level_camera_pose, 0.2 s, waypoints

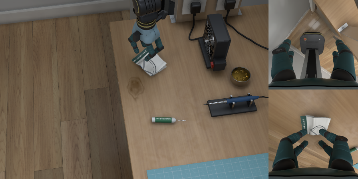R 28 1047 846, 0 100 0, 71 0 -70, 30, tips 19 -23 131, 19 23 131, -19 23 131, -19 -23 131. L 425 1020 1218, 0 100 0, -60 0 -80, 112, tips 19 66 131, 19 -66 131, -19 -66 131, -19 66 131. Camera 1121, -1 83 55, 100 1 0
R507762461500600500571500430030t500500500i500500500m500500500r500500500 L606755554500600500440500420112t500500500i500500500m500500500r500500500

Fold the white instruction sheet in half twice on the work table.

R507753461500600500571500430048t500491500i500508500m500508500r500491500
